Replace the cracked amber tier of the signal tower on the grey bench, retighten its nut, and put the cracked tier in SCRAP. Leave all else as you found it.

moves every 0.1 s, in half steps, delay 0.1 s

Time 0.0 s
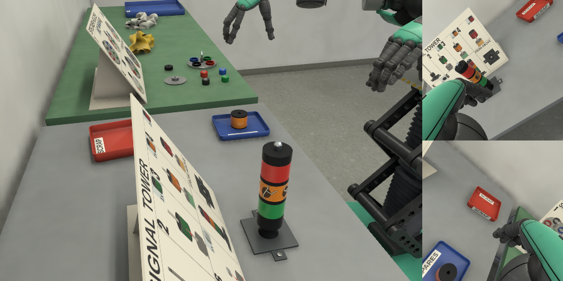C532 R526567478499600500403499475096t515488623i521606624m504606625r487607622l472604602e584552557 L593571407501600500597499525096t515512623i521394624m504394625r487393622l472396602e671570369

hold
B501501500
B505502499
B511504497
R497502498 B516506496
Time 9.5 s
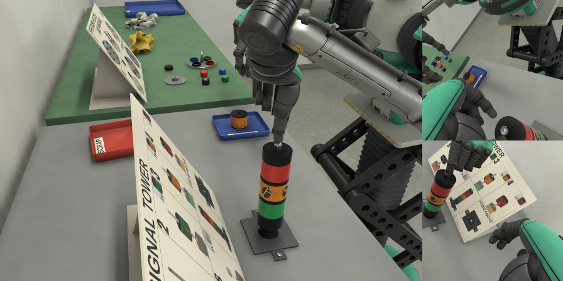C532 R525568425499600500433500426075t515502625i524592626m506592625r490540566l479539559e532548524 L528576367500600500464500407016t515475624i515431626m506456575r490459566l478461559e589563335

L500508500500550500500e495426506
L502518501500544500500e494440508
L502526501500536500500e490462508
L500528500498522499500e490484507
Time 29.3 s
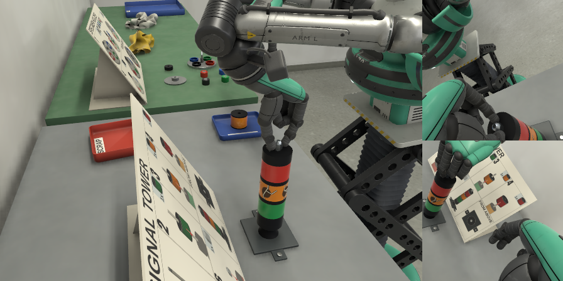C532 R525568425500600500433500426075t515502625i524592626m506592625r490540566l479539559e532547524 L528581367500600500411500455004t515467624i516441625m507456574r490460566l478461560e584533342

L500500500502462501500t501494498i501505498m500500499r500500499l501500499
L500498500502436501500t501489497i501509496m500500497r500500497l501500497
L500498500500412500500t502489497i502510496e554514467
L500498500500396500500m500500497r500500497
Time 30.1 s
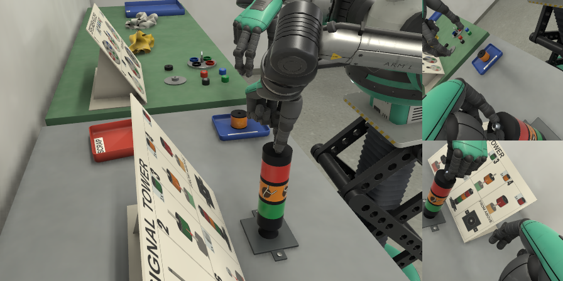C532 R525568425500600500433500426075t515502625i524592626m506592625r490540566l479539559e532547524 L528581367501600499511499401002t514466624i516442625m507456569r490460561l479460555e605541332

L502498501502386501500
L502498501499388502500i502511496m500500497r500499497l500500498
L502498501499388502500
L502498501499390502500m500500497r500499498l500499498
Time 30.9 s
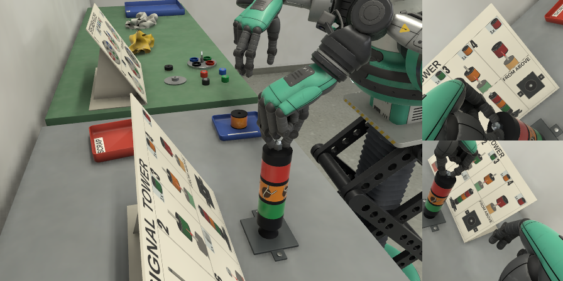C532 R525568425500600500433500426075t515502625i524592626m506592625r490540566l479539559e532547524 L528581367500600501597499523002t514465624i516441625m507456563r490458556l478459551e624554328

L500498500498386499500
L502498501498386499500e408410533
L502500501496390498500
L502498501496402498500e419430547
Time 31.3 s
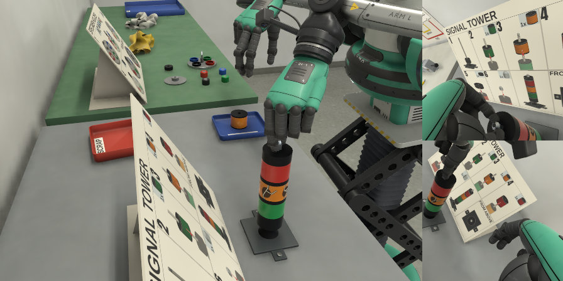C532 R525568425499600500433500426075t515502625i524592626m506592625r490540566l479539559e532547524 L528581367499600501538499593002t515465624i516442625m507455563r490457556l478458550e603534334

L500498500496424498500
L502498501498460499500
hold
hold
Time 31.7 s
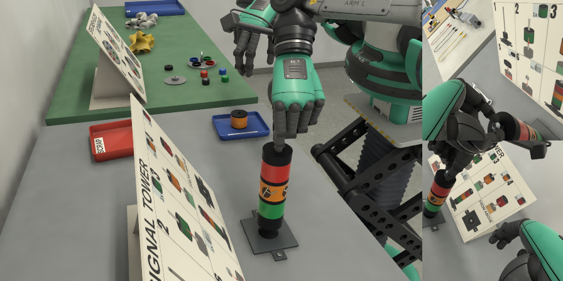C532 R525568425499600500433500426075t515502625i524592626m506592625r490540566l479539559e532547524 L528581367499600500504500600002t515465624i516442625m507455563r490457556l478458550e595528339

hold
Lt501495498i501506498
L500498500498506499500t500499500i500501500
L500498500500528500500t500501500i500499500
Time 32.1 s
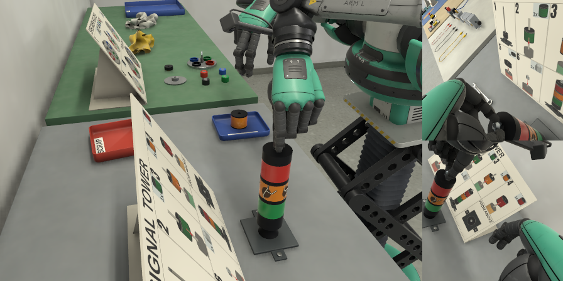C532 R525568425500600500433500426075t515502625i524592626m506592625r490540566l479539559e532547524 L528581367500600500506500600003t515466624i516442625m507455563r490457556l478458550e595528339

L500498500500554500500t500501500i500498500
L502500501500580500500t500502500i500498500e564538465
L502500501500600500500t500503500i500498500
L502498501500606500500t500503500i499497500
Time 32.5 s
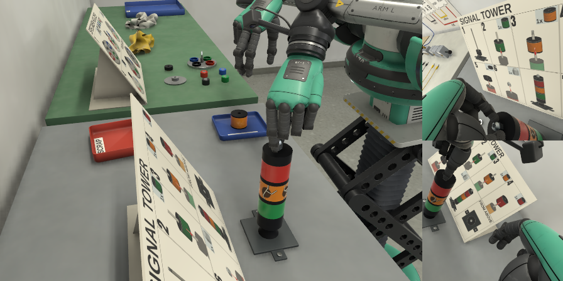C532 R525567425500600500433500426075t515502625i524592626m506592625r490540566l479539559e532547524 L528581367500600500550499587006t515468624i516439625m507455563r490457556l478458550e603533334

L500498500500608500500
L500498500499608502500
L500500500499608502500t500501500i500499500m500502503r500500503l501502502
L500500500502608501500i500499500m500501504r500501504l501502505
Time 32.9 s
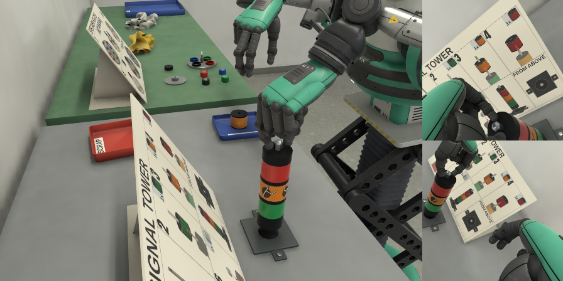C532 R525568425500600500433500426075t515502625i524592626m506592625r490540566l479539559e532547524 L528581367501600499597499523010t515470624i515436625m507455563r490457556l478459550e620550328

L501500498502606501500i500499500m499501508r500502507l500501504
L501500498502606501500m499500505r500501504l500501506
L500500500502608501500r499500504
L499498502503608499500m500500502r500500502l501500504
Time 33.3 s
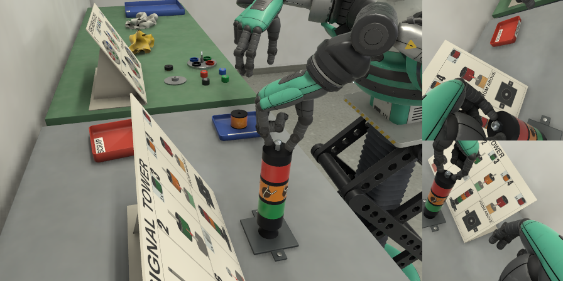C532 R525567425499600500433500426075t515502625i524592626m506592625r490540566l479539559e532547524 L528581367500600499584499445010t515471624i515435625m506457570r490459562l478461557e625555328

L499498502501608498500m500500502r500500502e435450508
L499498502501608498500m500500502r500500502
L500498500501608498500m500500502r500500502l500500501
L500500500501608498500m500500502r500501501e411456528
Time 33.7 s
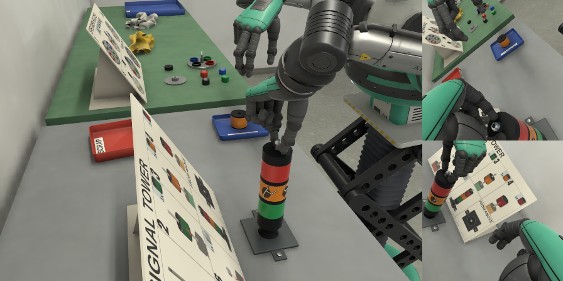C532 R525568425499600500433500426075t515502625i524592626m506592625r490540566l479539559e532547524 L528581367500600499508499400010t515471624i515435625m506457572r490459565l479461559e607543331

L499500502501608498500m500500502r500501501
L501498503501608498500e415470538
L501500503499606497500
L502500501498598499500e438484536
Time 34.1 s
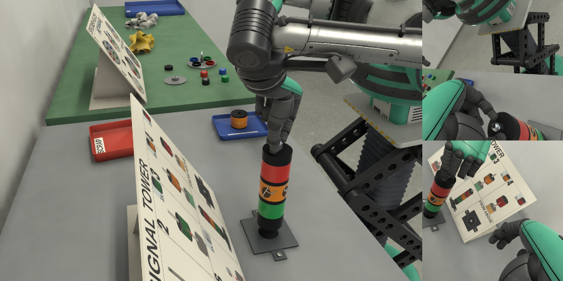C532 R525567425499600500433500426075t515502625i524592626m506592625r490540566l479539559e532547524 L528581367499600501441500419010t515471624i515435625m506457574r490460566l479461560e593538336

L500500500498582499500e456472535
L500498500498548499500
hold
hold
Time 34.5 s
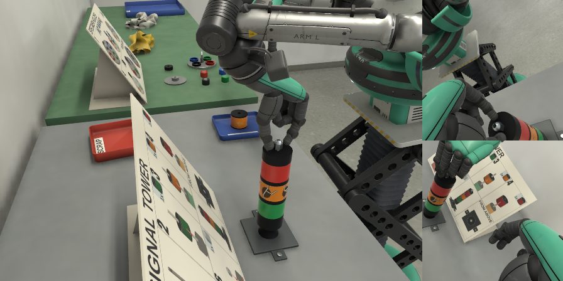C532 R525568425499600500433500426075t515502625i524592626m506592625r490540566l479539559e532547524 L528581367499600501410500457010t515471624i515435625m506457574r490460566l479461560e584533342

L500500500498500499500
L500500500
Lt500499500i500503500
Lt500496500i500505500
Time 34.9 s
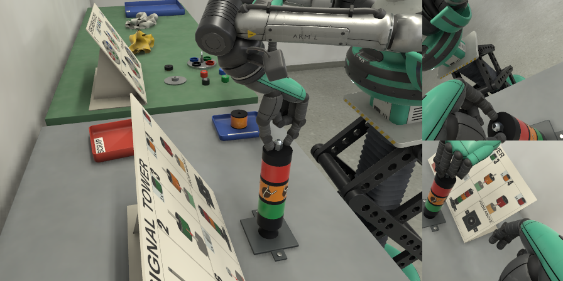C532 R525568425499600500433500426075t515502625i524592626m506592625r490540566l479539559e532547524 L528581367500600500410500457010t515471624i515435625m506457574r490460566l479461560e584533343

Li500505500
L500500500500498500500i501506500
Lt500497500i501506500
L502500501500498500500t500497500i501506500
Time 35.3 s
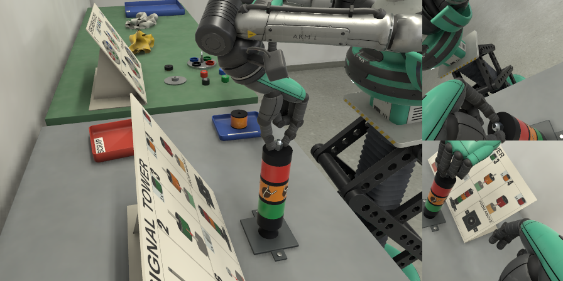C532 R525568425499600500433500426075t515502625i524592626m506592625r490540566l479539559e532547524 L528581367500600500410500456004t515467624i516441626m506457574r490460566l479461560e584533343

L502498501500496500500t500499500i500503499
L500498500500486500500t501495498i501506497m500500499r500500499l500500499
L500500500500472500500t501490497i501510496m500500497r500500497l500500497e510500493
L500500500500446500500t501489497i502511496l501500497
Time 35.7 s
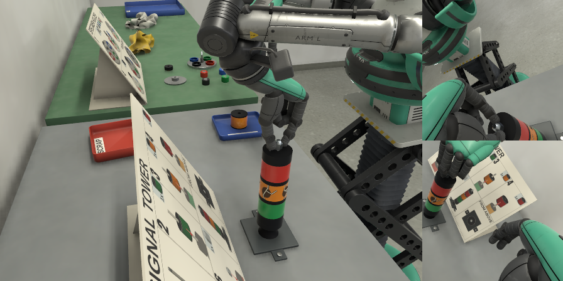C532 R525568425499600500433500426075t515502625i524592626m506592625r490540566l479539559e532547524 L528581367500600500414500449003t515467624i516442626m506457573r490460566l479461559e584533342

L500498500502420501500i502511496m500500497r500500497e545508472
L500498500502402501500t501490497m500500497r500500497l501499497
L500498500502392501500m500500497
L501498498502388501500t502490497m500500497r500500497
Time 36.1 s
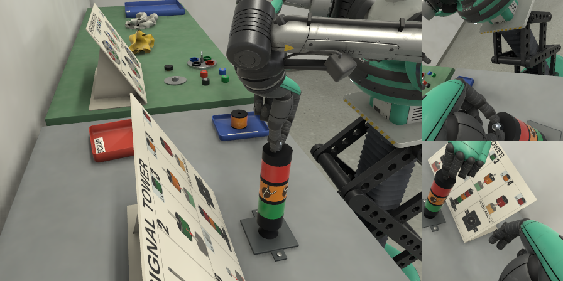C532 R525567425500600500433500426075t515502625i524592626m506592625r490540566l479539559e532547524 L528581367500600499460499408002t515466624i517443625m506456570r490460562l479460556e594535337

L501498498502386501500m500500497r500500497l500500498
L503498499499386502500
L503498499499386502500m500500497r500499497l500500498
L502498501501388503500
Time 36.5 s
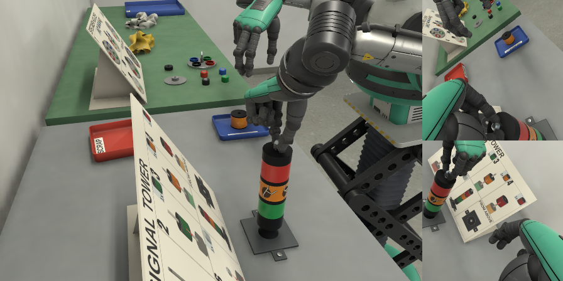C532 R525568425500600500433500426075t515502625i524592626m506592625r490540566l479539559e532547524 L528581367501600499553499415002t514466624i517442625m506456566r490460558l479460553e617548329

L502498501501388503500
L503498499499388502500m500499498r499499499l500499499
L502498501499390502500
L502498501499390502500
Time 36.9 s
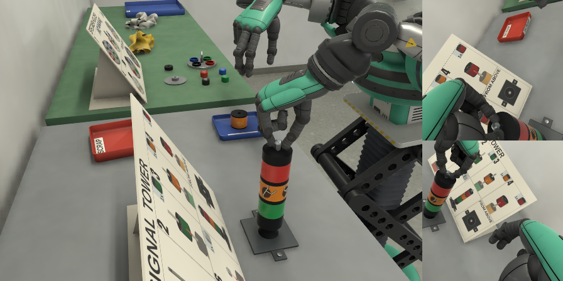C532 R525568425500600500433500426075t515502625i524592626m506592625r490540566l479539559e532547524 L528581367501600500598499483002t514465624i516442626m506456563r490459557l478459552e625555328

L500498500500388500500t503491497i501512496r500498499l500499499
L500500500498386499500
L502498501498386499500e421424515
L502498501498386499500
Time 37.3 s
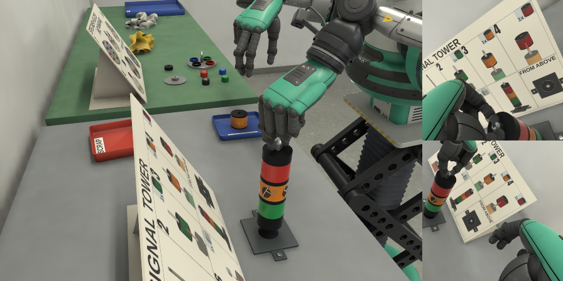C532 R525567425499600500433500426075t515502625i524592626m506592625r490540566l479539559e532547524 L528581367500600502584499554002t515465624i516442626m506455563r490457556l478458551e618549329

L502498501496388498500e407416537
L502498501496398498500
L502498501496412498500e427454540
L502498501498444499500
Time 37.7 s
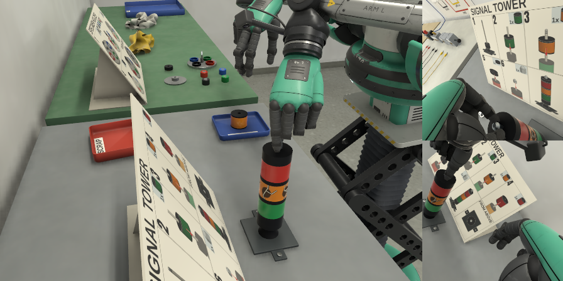C532 R525567425499600500433500426075t515502625i524592626m506592625r490540566l479539559e532547524 L528581367499600501520499598002t516466624i516442626m506455563r490457556l478458551e600533335

hold
hold
hold
Lt501493498i502509497
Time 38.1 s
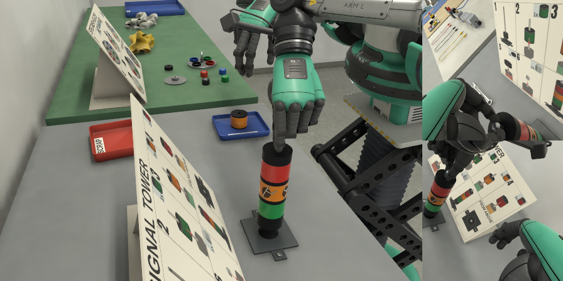C532 R525568425499600500433500426075t515502625i524592626m506592625r490540566l479539559e532547524 L528581367499600500504500600002t516466624i516442625m506455563r490457556l478458551e595530338

L499500502501506498500t500497499i501504499
L499500502500528500500t500501500i500499500
L500498500500556500500
L502498501500580500500t500502500i499499500e565534468
